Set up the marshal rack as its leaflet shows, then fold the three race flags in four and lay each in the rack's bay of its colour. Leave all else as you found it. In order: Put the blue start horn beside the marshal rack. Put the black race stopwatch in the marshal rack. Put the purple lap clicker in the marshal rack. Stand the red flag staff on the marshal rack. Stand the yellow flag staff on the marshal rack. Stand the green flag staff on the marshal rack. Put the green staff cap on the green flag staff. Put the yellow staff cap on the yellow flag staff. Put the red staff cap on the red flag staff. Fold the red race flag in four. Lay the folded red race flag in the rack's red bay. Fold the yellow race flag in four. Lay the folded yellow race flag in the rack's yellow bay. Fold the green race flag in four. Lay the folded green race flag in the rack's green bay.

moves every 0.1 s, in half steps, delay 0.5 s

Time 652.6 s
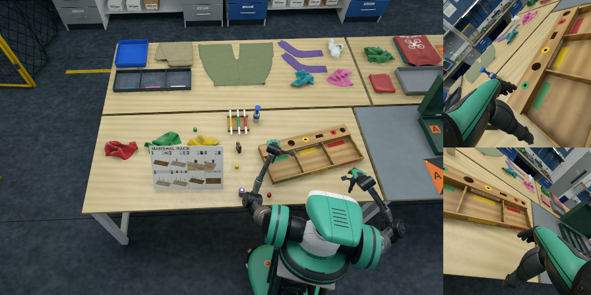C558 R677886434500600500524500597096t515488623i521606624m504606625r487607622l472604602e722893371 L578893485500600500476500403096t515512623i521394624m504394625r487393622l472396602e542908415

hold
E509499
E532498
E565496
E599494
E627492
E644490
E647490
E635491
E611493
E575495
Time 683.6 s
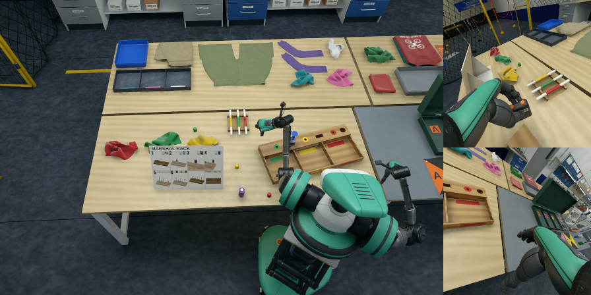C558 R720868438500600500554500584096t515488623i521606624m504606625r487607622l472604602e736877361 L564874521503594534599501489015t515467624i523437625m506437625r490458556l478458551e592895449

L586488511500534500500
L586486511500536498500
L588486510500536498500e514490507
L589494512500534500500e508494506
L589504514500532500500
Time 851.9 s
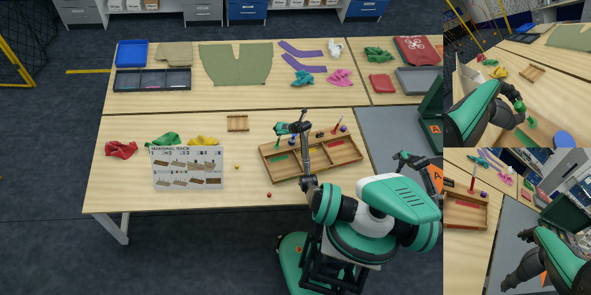C558 R740868452500600500530500595096t515488623i521606624m504606625r487607622l472604602e775877383 L588873512508596528594502467021t515472625i524435625m506437625r490459562l479460556e621891435

Lt500501500r500500502
Lr500500502
Ll501500501
hold
hold
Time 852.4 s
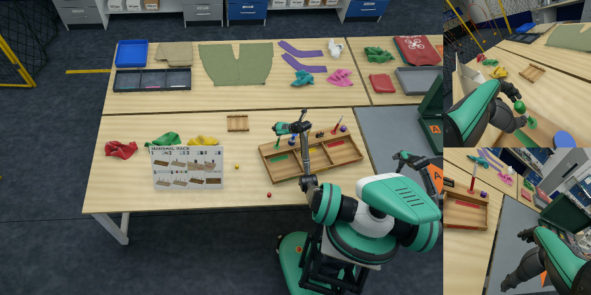C558 R740868453500600500530500595096t515488623i521606624m504606625r487607622l472604602e775877383 L588873512508596528594502467040t515481625i524426625m506426626r490459563l478461558e621891435

L500488500
L500476500
L500462500502500498500
L500458500507500497500
L496452499515498497500
L490454498521498497500
L480462498528496502500
L473476500530496511500
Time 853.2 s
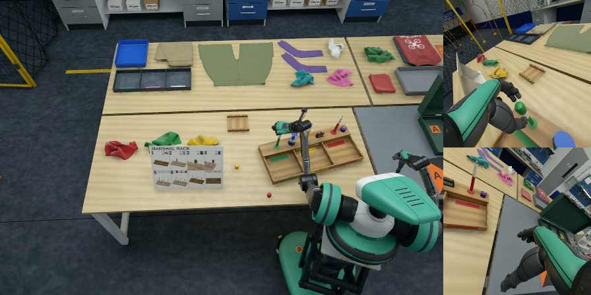C558 R740868453500600500530500595096t515488623i521606624m504606625r487607622l472604602e775877383 L588871513508596528594502467042t515482625i524425625m506425626r490459566l479461559e621890436

L469484499531494515500
L466486498531494515500
L463486500531492515500
L461488501531492517500e473532463
L458486503531492519500e458532460
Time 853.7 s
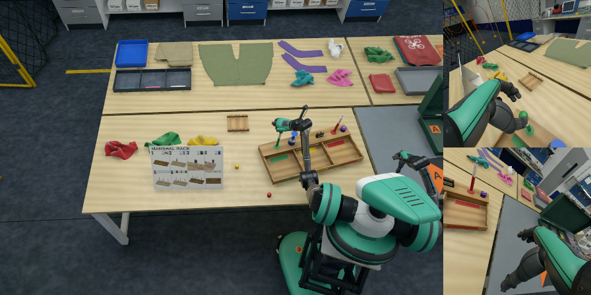C558 R740868453500600500530500595096t515488623i521606624m504606625r487607622l472604602e775877383 L586860513509591541595505469042t515482625i524425625m506425626r490459566l479461559e621887439

L458486505528492521500e446530457
L456488506528492523500e452524458
L451492507528492523500
L448496511525494524500
L446500512523494526500
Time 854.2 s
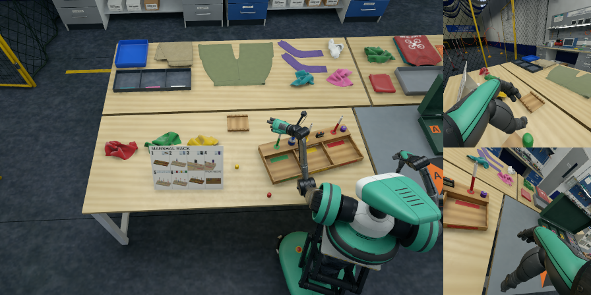C558 R740868453500600500530500595096t515488623i521606624m504606625r487607622l472604602e775877383 L577856514495576564594525478042t515482625i524425625m506425626r490459566l479461559e618895430

L447506515523496528500
L445508518520498529500
L445510525518500531500
L440512530515502532500
L439518534513504534500
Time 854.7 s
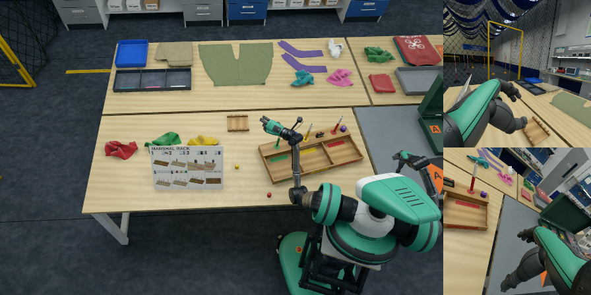C558 R740868452500600500530500595096t515488623i521606624m504606625r487607622l472604602e775877383 L564852516477556579588546493042t515482625i524425625m506425626r490459566l479461559e607901420

L439520534511506533500
L444524532509510533500e488494506
L446526529507514532500e501494515
L462534522504516528500e499496506
L477540513501518523500e465494484
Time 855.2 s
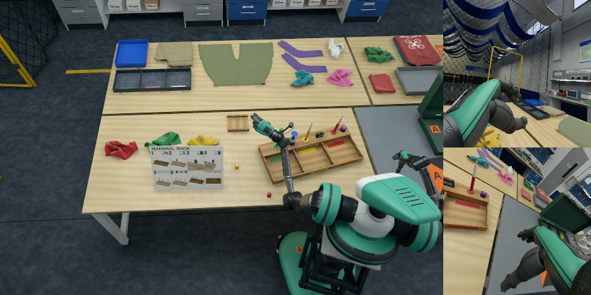C558 R740868452500600500530500595096t515488623i521606624m504606625r487607622l472604602e775877383 L550854522464535587573568503042t515482625i524425625m506425626r490459566l479461559e599903413

L485550503493520521500e430490456
L487560495485522519500e405480438
L490568492478520516500e414474438
L492568490473518510500e436476449
L492562490470516506500e474492470
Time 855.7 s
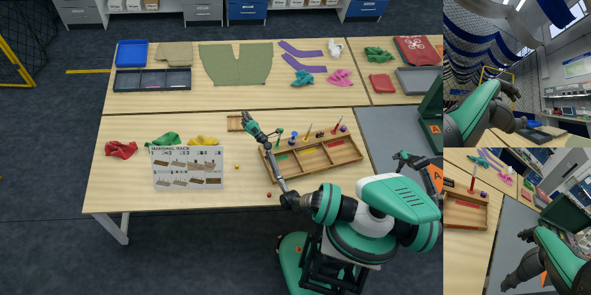C558 R740868453500600500530500595096t515488623i521606624m504606625r487607622l472604602e775877383 L536860531465519592552585502042t515482625i524425625m506425626r490459566l479461559e595902414

L492554488469514503500e524516495
L494540482469510501500e595544536
L498540473466504496500e629546558
L502536474473500494500e599530545
L501520486484498497500e543510520
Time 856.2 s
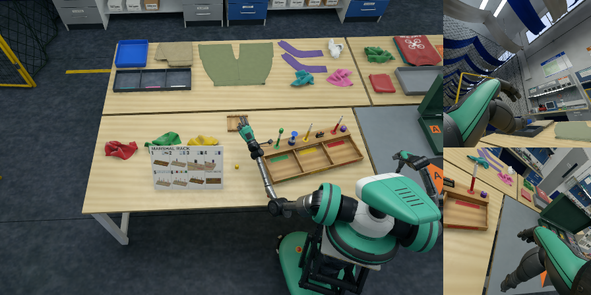C558 R740868452500600500530500595096t515488623i521606624m504606625r487607622l472604602e775877383 L533876530478528594538591482042t515482625i524425625m506425626r490459566l479461559e576897401

Le511502505
L498498500
hold
L501502496498500500500
L500512482487494495500
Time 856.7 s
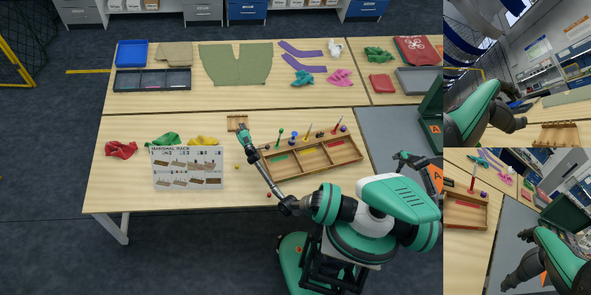C558 R740868453500600500530500595096t515488623i521606624m504606625r487607622l472604602e775877383 L533888525485552584536582456042t515482625i524425625m506425626r490459566l479461559e594904407

L500526465477490491500
L498534454472486488500
L494534452470484487500
L491534451471484485500
L487534448471486483500
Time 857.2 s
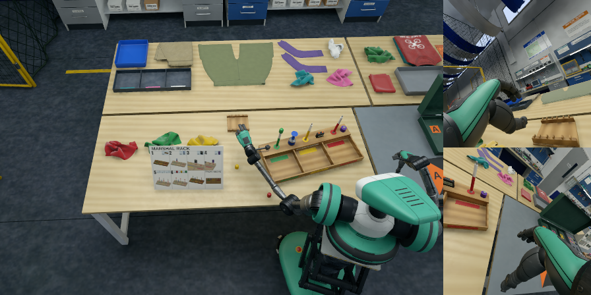C558 R740868453500600500530500595096t515488623i521606624m504606625r487607622l472604602e775877383 L533889524485554583536581454042t515482625i524425625m506425626r490459566l479461559e595905408

L483532447469488483500
L483528447469490481500
L483524447472492479500
L485524449472494479500e487494511
L484524451472494479500
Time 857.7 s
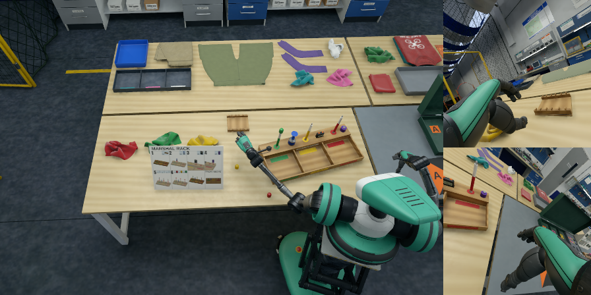C558 R740868452500600500530500595096t515488623i521606624m504606625r487607622l472604602e775877383 L531897513483572567550565443042t515482625i524425625m506425626r490459566l479461559e608906411

L484524453472494477500t500501500i500499500m500499500
L483522455475494476500
L485518458477494474500t500502500i500498500m500499500
L488514462481496475500
L491510469484496480500m500499500
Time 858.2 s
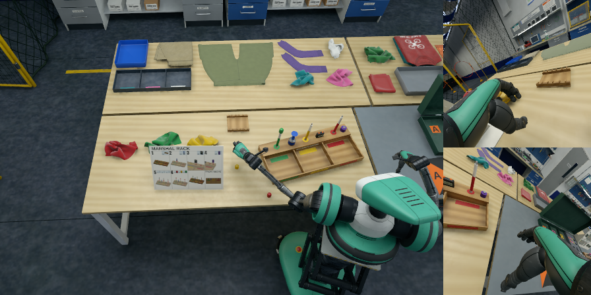C558 R740868452500600500530500595096t515488623i521606624m504606625r487607622l472604602e775877383 L528906498492589545564540434042t515482625i524425625m506425626r490459566l479461559e608905413

L493508476487498485500
L494506482490498488500
L496502489
L499500496
hold
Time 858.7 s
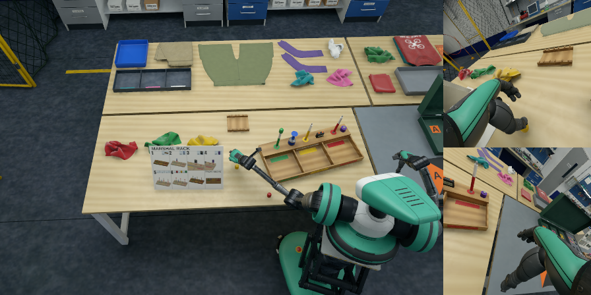C558 R740868453500600500530500595096t515488623i521606624m504606625r487607622l472604602e775877383 L525911487509596526573511432045t515483625i524423625m506424626r490459566l479461559e601903416

hold
L498512500
L498524498
L499538494
L500542492t500499500i500501500m500501500
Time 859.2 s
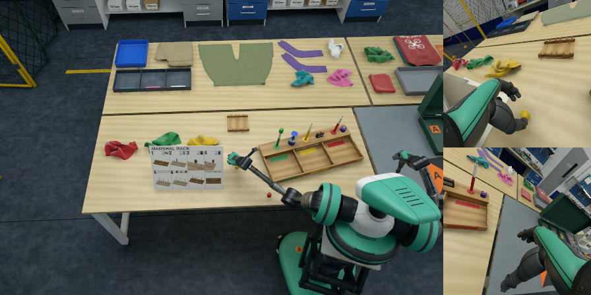C558 R740868453500600500530500595096t515488623i521606624m504606625r487607622l472604602e775877383 L524913482517596520574500433046t515483625i524423625m506423626r490459566l479461559e597901416

L499542494
L500536498i499500500
L502530498i500501500
L500522500t500499500m500501500
L498516500
L498512500
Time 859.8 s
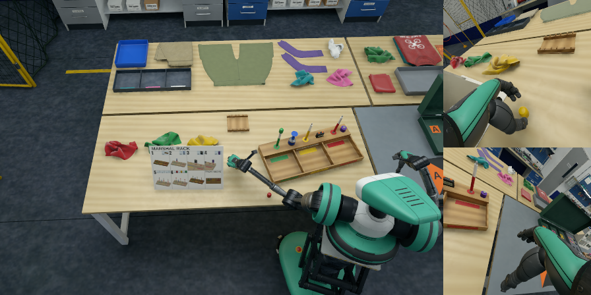C558 R740868453500600500530500595096t515488623i521606624m504606625r487607622l472604602e775877383 L524919482517597519574500433046t515483625i524423625m506423626r490459566l479461559e599903414

L500506500
hold
hold
Lt500494500i500505500m500506500
L500500500t500489500i500511500m500512500
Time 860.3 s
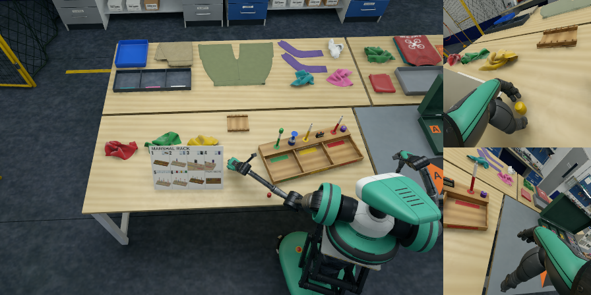C558 R740868453500600500530500595096t515488623i521606624m504606625r487607622l472604602e775877383 L523926481517597519574500433043t515482625i524424625m506424626r490459566l479461559e600904413

Lt500494500i500506500m500505500
Lt500490498i499505499m500505498r500500499l500500499
Lt500499500i500502500m500503500r500500501l500501500
Lt500497499i500501500m500502499
Lt501486496i499508499m500507498r500500499l500500499
Lt503472489i498514495m500513494r500500497l500500497
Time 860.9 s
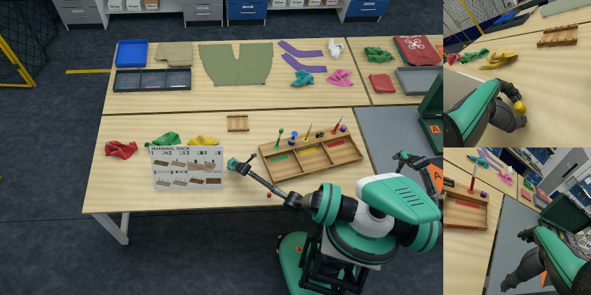C558 R740868453500600500530500595096t515488623i521606624m504606625r487607622l472604602e775877383 L523927481517597520574500433033t515477625i524429625m506430626r490459566l479461559e600904412

Lt503471488i498515495m499514494l501500497
Lt503475490i498516494r500500497l501500497
Lt502478492i498515496m499513495r500500497
Lt502480493i498514496m500511496l500500498
Lt502482494i498511497m501509497r500500497l500500498
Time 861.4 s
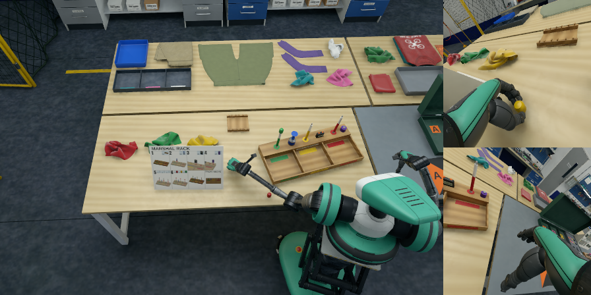C558 R740868453500600500530500595096t515488623i521606624m504606625r487607622l472604602e775877383 L523927481517597520574500433020t515470624i524434625m506436625r490459566l479461559e600904412

L500498500t501487496i499509497m501506497l500500498
L500488500t501489497i499507498m500505498r500500497l500499498
L500476500t501491497i499506498m500504498
L498462500t501491498r500499498l500499499
L500452500t501492498m500503499l500499499
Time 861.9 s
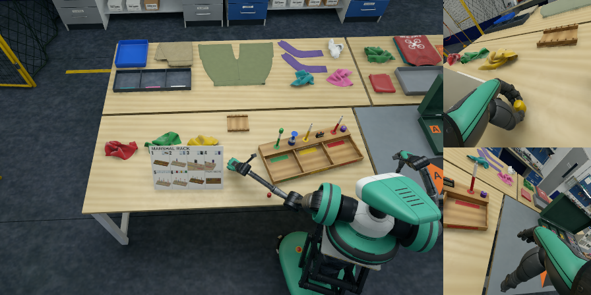C558 R740868453500600500530500595096t515488623i521606624m504606625r487607622l472604602e775877383 L523927481517597520574500433016t515468623i524435625m505438624r490460561l479461555e600904412

L514442503500502500500t501490497i499507498m500504498
L533438507498504500500t501489497i499507498r499499499l500499499
L551432509498506500500t501487497i499508498m500505498
L563428510500508500500t501487496i499509498m500506498r499499499e518494518
L568426509500508498500r500499499l500499500
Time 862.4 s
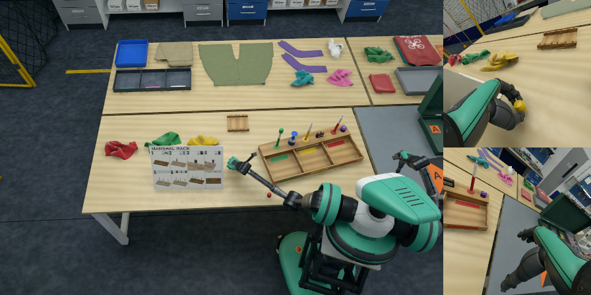C558 R740868453500600500530500595096t515488623i521606624m504606625r487607622l472604602e775877383 L523923481517597520574500433018t515469623i524435625m506437624r491460558l479460552e600904413

L567426511500508498500
L567426513500510498500t501489497i498508498m500505498r500499499
L566426515500510500500t501490498i499507498
L571426514498510500500t501491498m500504499
L573428512498508498500t501492498
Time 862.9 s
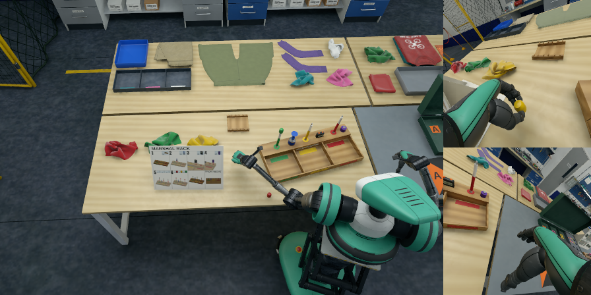C558 R740868453500600500530500595096t515488623i521606624m504606625r487607622l472604602e775877383 L532907483518597519572500430018t515469624i524435625m506437624r490458557l478459551e601903416

L577434513500508498500i499506498m500503499
L579440514500508498500t501493498i499505499m500502499
L580446516500508500500t500494498i499504499
L582448520500508500500e549474546
L583448521500508500500e609448570
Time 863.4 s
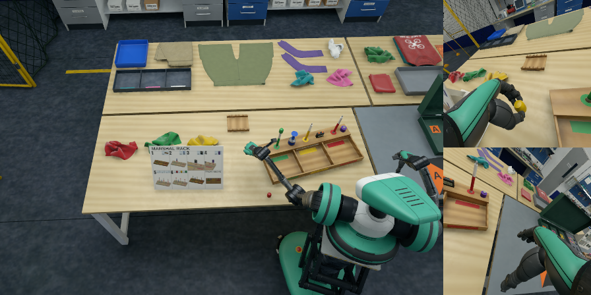C558 R740868453500600500530500595096t515488623i521606624m504606625r487607622l472604602e775877383 L550889486519597517566501425018t515469624i524435625m506438624r490457556l478458551e604900422

L585446521498508498500t501493498i499505498e635430573
L588446520498508500500t501491498i499506498m500503499e620428551
L586450519498508500500t501490498e592444529
L586462529500508502500t502488497i499507498m500504498e554472508
L585478544500508502500m500505498e517498496
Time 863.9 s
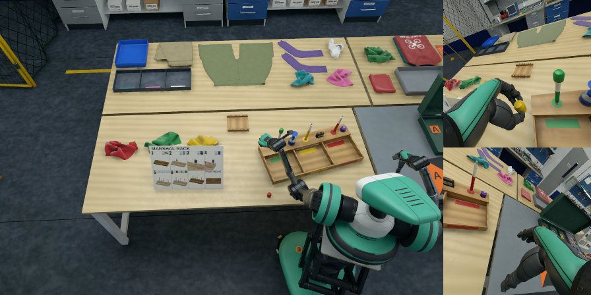C558 R740868452500600500530500595096t515488623i521606624m504606625r487607622l472604602e775877383 L570874489520597516561501421018t515470624i524435625m506438625r490457556l478458551e609896429

L582494555500506502500t502489497e490516492
L579498559498506502500t501490497m500504499e474516496
L579502559498506502500e480510500
L581502557500506500500m500503499e489502502
L581502557500506500500t501491498i498506499e497494505
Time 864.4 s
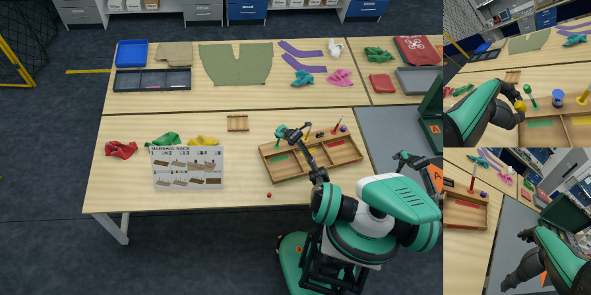C558 R740868452500600500530500595096t515488623i521606624m504606625r487607622l472604602e775877383 L592861495521597515556500417018t515469624i524435625m506438625r490457556l478458551e635882440

L580500557500506500500t501492498e508486508
L576500554500504502500e512480511
L573500551500504500500t501493498i499506498e503482513
L558500542500504500500m500502499e499484512
L545498535t501494498i500505498
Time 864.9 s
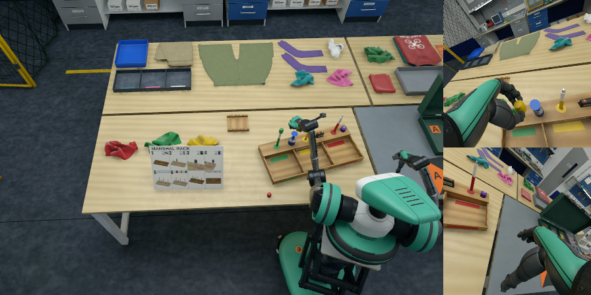C558 R740868453500600500530500595096t515488623i521606624m504606625r487607622l472604602e775877383 L612861509520597512551500414018t515469624i524435625m506438625r490457556l478458551e632884440

L535498526502502500500
L527500518502502500500t501492498i499505499
L514500509t501489497i499507498m500503499
L505500503t501487497i499508498m500504499
Li499508498
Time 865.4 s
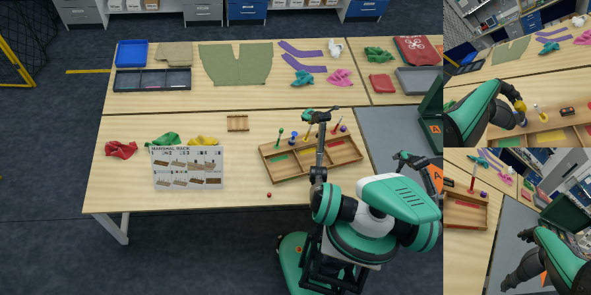C558 R740868453500600500530500595096t515488623i521606624m504606625r487607622l472604602e775877383 L631861522518598510548500412018t515470624i523435625m506438625r490457556l478458551e633879443

Lm500505498
Lt501490497m500504498
L498504500t501492498i499506498
L498510500504500501500t501494498m500502499
L498518500507500504500t501494499
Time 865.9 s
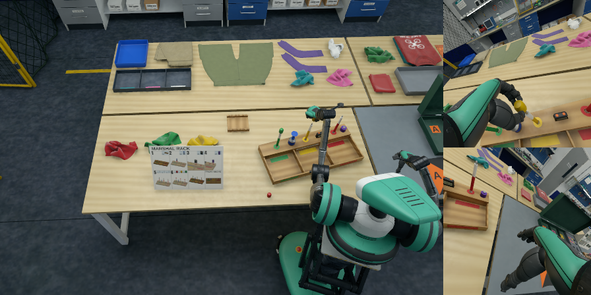C558 R740868453500600500530500595096t515488623i521606624m504606625r487607622l472604602e775877383 L637861526518598510547500412017t515469624i524435625m506438625r490457556l478458551e635877444

L498522498509500504500i499505499e485530482
L498522498509500504500t501492498e479530485
L498518498507500504500e478524487
L500514498506500501500e479518491
L500510498504500501500t501494499e479512493
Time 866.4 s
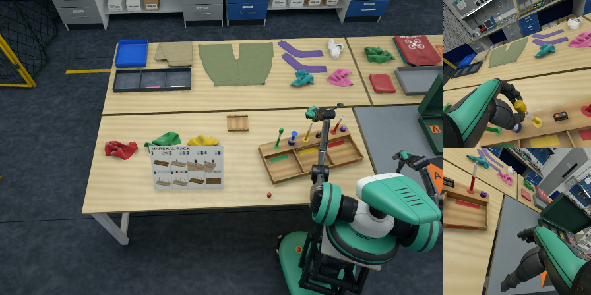C558 R740868453500600500530500595096t515488623i521606624m504606625r487607622l472604602e775877383 L637862526518598511547501412018t515469624i524436625m506438625r490457556l478458551e635878443

Le484508497
L500502500
Lt501494499m500501500r500500501
Lt501495499i499504499l500501501
Lt501496499r500501502
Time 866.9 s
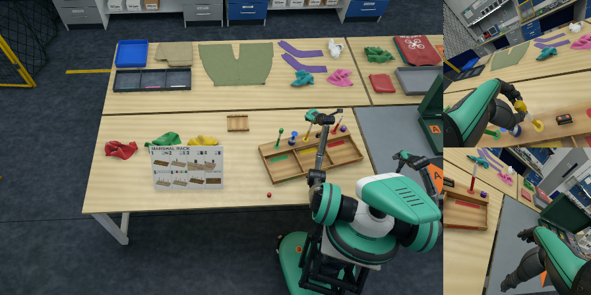C558 R740868453500600500530500595096t515488623i521606624m504606625r487607622l472604602e775877383 L636867526515597518547509412018t515469624i524435625m506438625r490457556l478458551e630885439

L500498498502500500500t501498499i499503499m501500500r500501502l501501502
L500500498503500503500i499502499m500499500r500501503l501501503
L501502496505500503500t501498499r500501503e483512494
L501504496505500503500t501495499i500503500m500501500e477510495
L498508498t501491498i500505499m500504499r500500499e476508497
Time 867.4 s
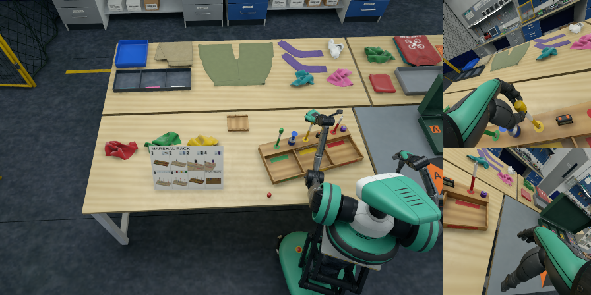C558 R740868453500600500530500595096t515488623i521606624m504606625r487607622l472604602e775877383 L636868526515597518547510412019t515470624i524435625m506437625r490457556l478458551e628886439

L500508500t501486496i499508498m500506498r500499498l500499498e480504500
L500510500t501488497m500505498r500499497e480504500
L500508500t501490497i499507498e482502500
L498508500t501491498i499506499m500503499r500499498l500499498e482502500
L498508500t501492498e482502500
